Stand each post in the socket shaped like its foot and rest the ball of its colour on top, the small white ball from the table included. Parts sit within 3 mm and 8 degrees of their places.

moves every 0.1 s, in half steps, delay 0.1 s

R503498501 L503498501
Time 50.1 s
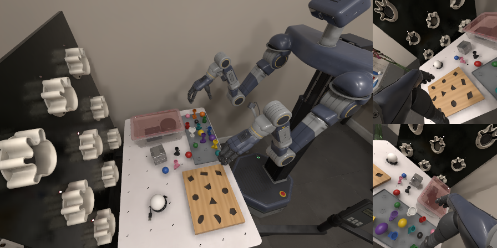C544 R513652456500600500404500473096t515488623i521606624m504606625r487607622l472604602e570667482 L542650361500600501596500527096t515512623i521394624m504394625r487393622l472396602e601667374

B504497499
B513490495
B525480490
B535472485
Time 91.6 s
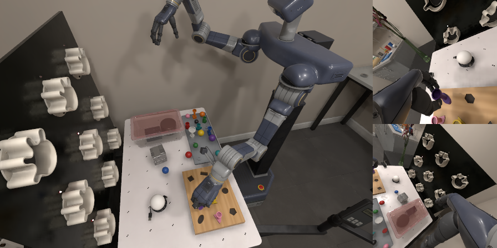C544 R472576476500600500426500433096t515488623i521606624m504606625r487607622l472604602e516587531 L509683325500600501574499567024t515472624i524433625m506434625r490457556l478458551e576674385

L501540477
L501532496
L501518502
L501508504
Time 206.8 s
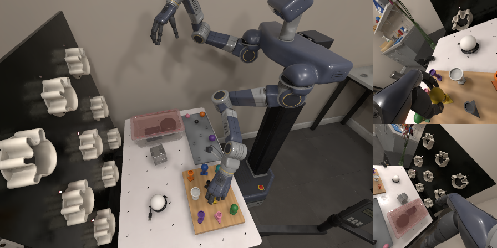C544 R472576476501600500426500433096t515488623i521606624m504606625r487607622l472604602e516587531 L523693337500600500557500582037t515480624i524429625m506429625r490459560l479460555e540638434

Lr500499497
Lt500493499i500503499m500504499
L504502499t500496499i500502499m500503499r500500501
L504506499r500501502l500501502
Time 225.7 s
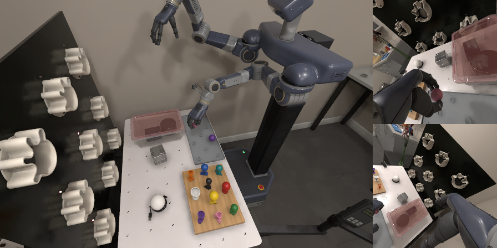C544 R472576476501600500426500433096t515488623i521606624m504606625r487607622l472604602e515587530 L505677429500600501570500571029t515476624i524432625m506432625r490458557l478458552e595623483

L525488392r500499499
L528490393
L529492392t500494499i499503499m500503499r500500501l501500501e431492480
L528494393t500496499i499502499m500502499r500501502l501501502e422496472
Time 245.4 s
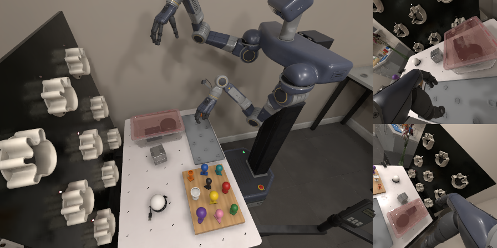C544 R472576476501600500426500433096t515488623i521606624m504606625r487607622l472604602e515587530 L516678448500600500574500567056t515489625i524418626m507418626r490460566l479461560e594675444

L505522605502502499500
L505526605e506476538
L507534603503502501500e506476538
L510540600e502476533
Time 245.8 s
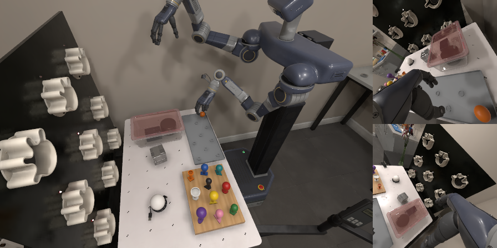C544 R472576476501600500426500433096t515488623i521606624m504606625r487607622l472604602e515587530 L517683471500600500575500566056t515489625i524418626m507418626r490460566l479461560e594671452

L509548583500502500500e499480523
L505552563
L503548537
L502538514
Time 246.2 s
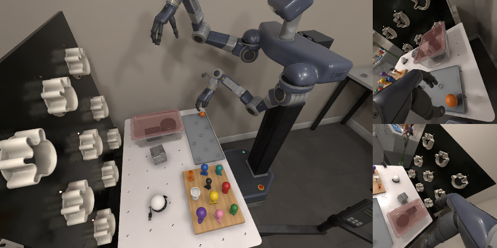C544 R472576476501600500426500433096t515488623i521606624m504606625r487607622l472604602e515587530 L518694490500600499575500566056t515489625i524418626m507418626r490460566l479461560e595666457

L503526501503502501500
L503516497
L502506499
L502500499
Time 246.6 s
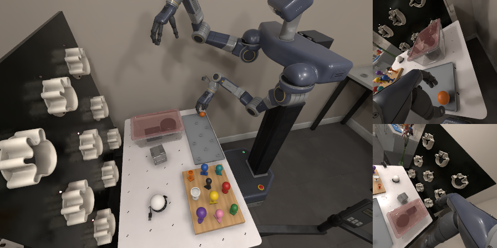C544 R472576476501600500426500433096t515488623i521606624m504606625r487607622l472604602e515587530 L518700492500600500576500565056t515489625i524418626m507418626r490460566l479461560e595667456

hold
hold
hold
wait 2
L503498495
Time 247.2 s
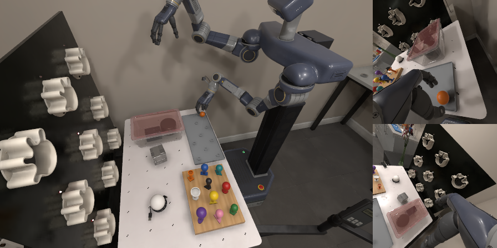C544 R472576476501600500426500433096t515488623i521606624m504606625r487607622l472604602e515587530 L518700492500600500576500565056t515489625i524418626m507418626r490460566l479461560e595667456

hold
hold
L502502499i500501500m500501500
L501520497t500497500m500502500
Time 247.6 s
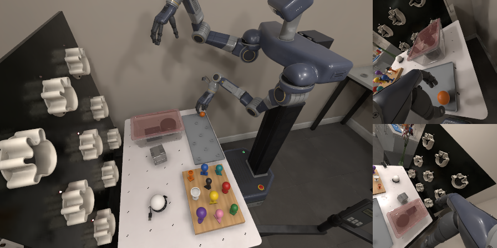C544 R472576476501600500426500433096t515488623i521606624m504606625r487607622l472604602e515587530 L519700492500600500576500565056t515489625i524418626m507418626r490460566l479461560e595667456

L501536497t501493499i499504499m500504499r500500498l500500498
L501540496t500498500i500501500m500501500r499500500l500500499
L501536497t500501500m500499500r500500501l500499500
L501524497l500500501
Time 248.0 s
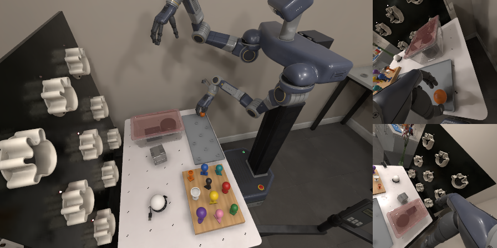C544 R472576476501600500426500433096t515488623i521606624m504606625r487607622l472604602e515587530 L518707491500600500576500565049t515484624i524421625m507421625r490460565l479461559e595669454

L504514499
L504506499
hold
hold
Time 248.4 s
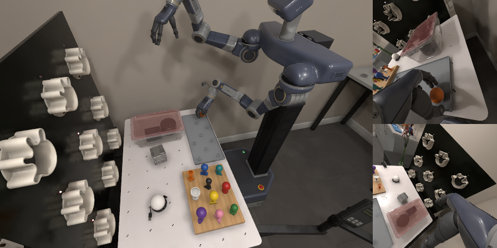C544 R472576476501600500426500433096t515488623i521606624m504606625r487607622l472604602e515587530 L518711491500600500576500565052t515487625i524420626m507419625r490460566l479461560e595669453

Lt500495500i500506500m500505500
hold
Lt500495500i500506500m500505500
Lt500496500i500505500m500505500
Lt500496500m500505500
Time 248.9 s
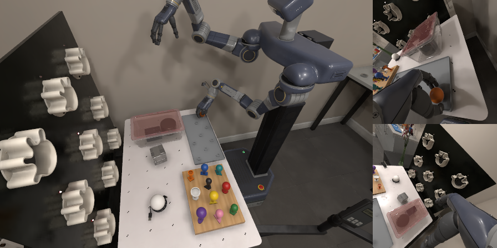C544 R472576476501600500426500433096t515488623i521606624m504606625r487607622l472604602e515587530 L518711491500600500576500565043t515482625i524426626m507424625r490460566l479461560e595669453

Lt500499500m500501500
Lt500496499i499504499m500501499r500500499l500500499
Lt500491499i499506499m500503499r500500497l501500497
L501486497t500493499i499504499
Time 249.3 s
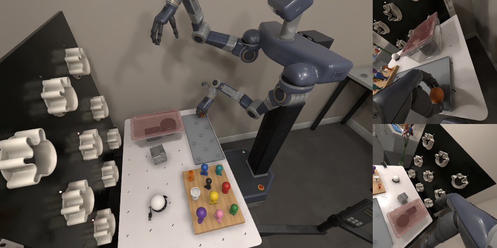C544 R472576476501600500426500433096t515488623i521606624m504606625r487607622l472604602e515587530 L518711491500600500576500565037t515480625i524429626m507428625r490460566l479461559e595669453

L500462494t501492499i500505499m500504500r500500497l501499497
L498440480r500500497l501500497
L495426458r500500497l500500498e503500501
L492428433t501494499m500502499r500500497l500500498
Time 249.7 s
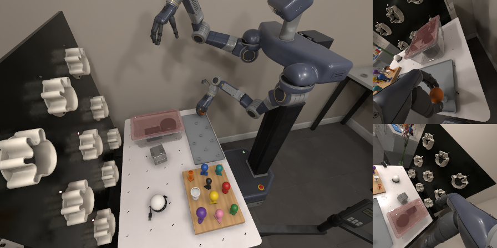C544 R472576476501600500426500433096t515488623i521606624m504606625r487607622l472604602e515587530 L518703490500600501576500565035t515479625i524430625m507429625r490460562l479461556e595669454

L491440417i499504499
L487452405t500495499r499499499l500499499
L486460402r499498500
L486468402t501493499
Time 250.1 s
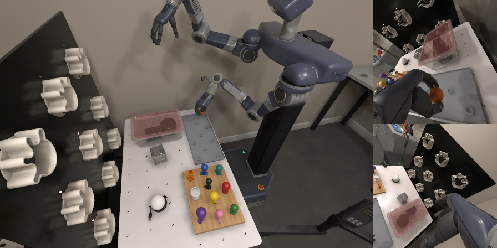C544 R472576476501600500426500433096t515488623i521606624m504606625r487607622l472604602e515587530 L515690473500600501576500565035t515479624i524430625m507429625r490460559l479460554e595672450

L486474402t501491498i500504499m500503499r500499499
L488478399i500505499r500499498l500499499
L488482395t501491498e493510479
L486484395t501491499m499504499r500499498l500499498
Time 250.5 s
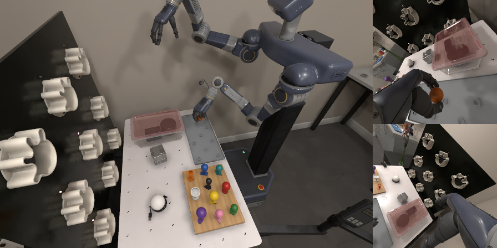C544 R472576476501600500426500433096t515488623i521606624m504606625r487607622l472604602e515587531 L512684451500600501576500565034t515479624i524430625m507429625r490458559l478459553e593675443

L484486396
L486488395
L486490395
L486492395
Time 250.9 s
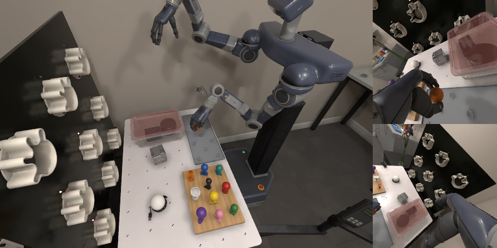C544 R472576476501600500426500433096t515488623i521606624m504606625r487607622l472604602e515587531 L508681429500600501576500565034t515479624i524430625m506430625r490457557l478458551e591677439

L486494395t501493498m500503499
L486496395t501493499
L486498395m501502499l501500501
L485500398t501491499i499505499m500503499e460490492
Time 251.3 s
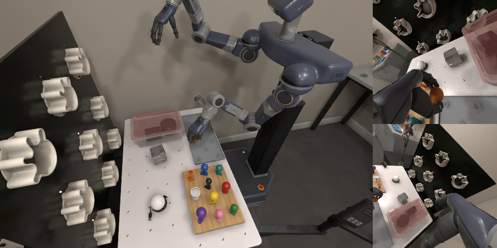C544 R472576476501600500426500433096t515488623i521606624m504606625r487607622l472604602e515587531 L504680406500600501576499565034t515479624i524430625m506430625r490457557l478458551e585677435

L485504398e455486491
L485506398l500500499
L487508397r500500499
L488514407
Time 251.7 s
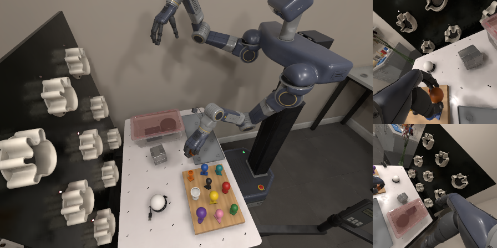C544 R472576476500600500426500433096t515488623i521606624m504606625r487607622l472604602e515587531 L500681384500600501576499565034t515479624i524430625m506430625r490457557l479458552e575675432

L489522424
L493526450t500492499l500500501
L500530479t500493499r500500501
L503526497m501502500
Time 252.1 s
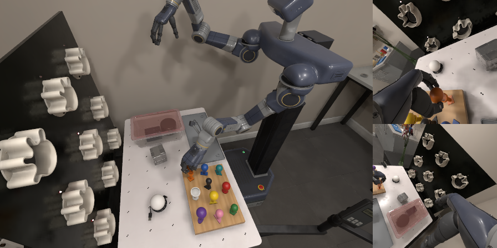C544 R472576476501600500426500433096t515488623i521606624m504606625r487607622l472604602e515587531 L498685367500600501576499565034t515479624i524430625m506430625r490457556l478458551e569673427

L503514501
L503506501t501493499i499504500
Lt501494499r500500501l501501501
Lr500501501
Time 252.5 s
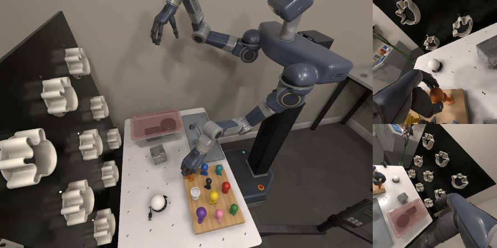C544 R472576476501600500426500433096t515488623i521606624m504606625r487607622l472604602e516587531 L498689366500600501576500565035t515479624i524430625m507429625r490457557l478458552e571674426

Lt501496499i499504499m500502499r500501502l501501502
Lt501497499i499503499m500501499r500501502
Lr500501502l500500502
Lt500494499r500500502l500500502
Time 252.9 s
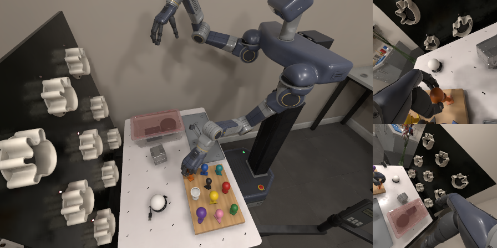C544 R472576476501600500426500433096t515488623i521606624m504606625r487607622l472604602e515587531 L498689367500600501576500565035t515480624i524430626m507430625r490458559l479460554e571675426

Lt501490499i500505499m500503500r499500500l500500501
Lr500499498l500499498
hold
L501500502r500499497
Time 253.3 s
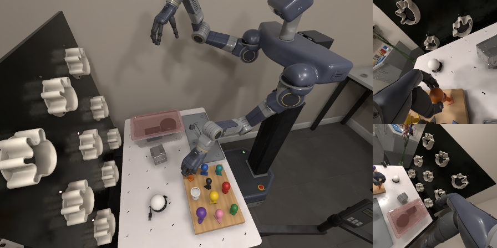C544 R472576476501600500426500433096t515488623i521606624m504606625r487607622l472604602e515587531 L498689367500600501576500565035t515479624i524430626m507429625r490459560l478459555e571675426

Lt500493499l500500498
Lt500494499i499504499m500502499l501500499
Lt500495499i499503499r500500501l501500501
Lt501496499m500501499r500501502l501501502
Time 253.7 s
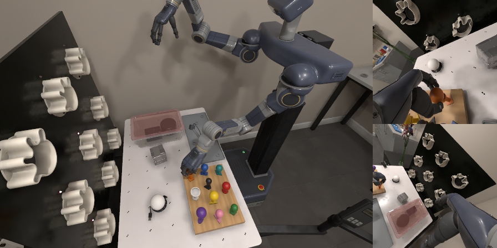C544 R472576476501600500426500433096t515488623i521606624m504606625r487607622l472604602e515587531 L498690367500600501576500565035t515479624i524430626m507429625r490458557l478459552e571675426

L504502499r500501503l500501502
L504508501t501491499i499505500m500503500r500500501
L503510501m500504499r500499499l500499499
L502510499t501490499i499505499r500499497
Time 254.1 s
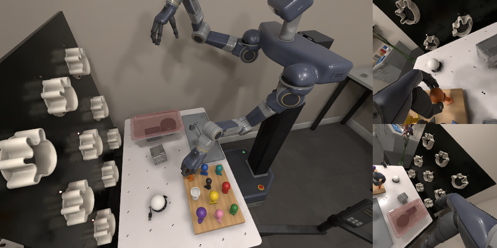C544 R472576476501600500426500433096t515488623i521606624m504606625r487607622l472604602e515587531 L498690367500600500576500565035t515479624i524430625m507429625r490459560l478460554e572675426

L502508499t501492499l500499498
Lt500494499i500504499m500502499
Lt500496499i500503499r500500501l500500501
Lm500501500r500501502l501501502
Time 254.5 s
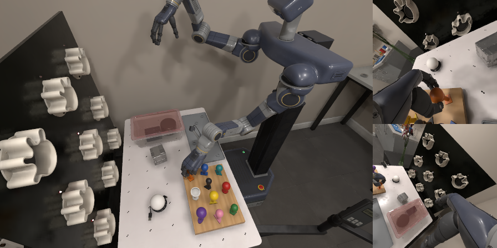C544 R472576476501600500426500433096t515488623i521606624m504606625r487607622l472604602e515587531 L498692367500600501576500565035t515479625i524430626m507430625r490458557l478459552e573675426

Lr500501503
Lt500497500i500501500r500500501
L502500499t500499500i500501500m500501500r500499498l500499499
Lt500501500i500499500m500499500r500500498l500500499
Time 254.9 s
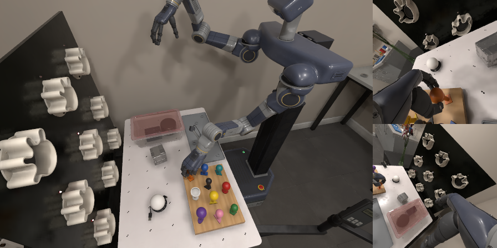C544 R472576476501600500426500433096t515488623i521606624m504606625r487607622l472604602e515587531 L498692367500600501576500565036t515480624i524430625m507429625r490459560l479460554e573675426

Lt500503500i500497500m500497500r500500498l500500499
L503494501t500504500i500496500m500496500l500500499
L503484501t500507500i500491500m500493500r500500501l500500501
L496470495t500513500i500484500m500485500r500501504
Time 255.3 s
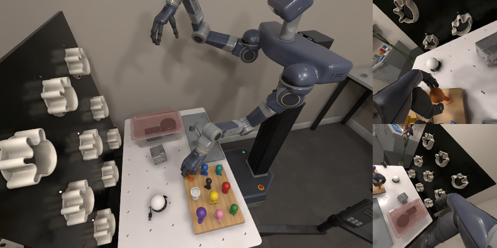C544 R472576476501600500426500433096t515488623i521606624m504606625r487607622l472604602e515587531 L498692367500600501576500565041t515483624i524427625m507426625r490458558l478459553e573675426

L485452484t500519500i500479500m500479500l501503503
L466446473t500516500i500483500m500482500l501502503e428456497
L447452456r500500502l501502503
L432464444r500500502l500500502
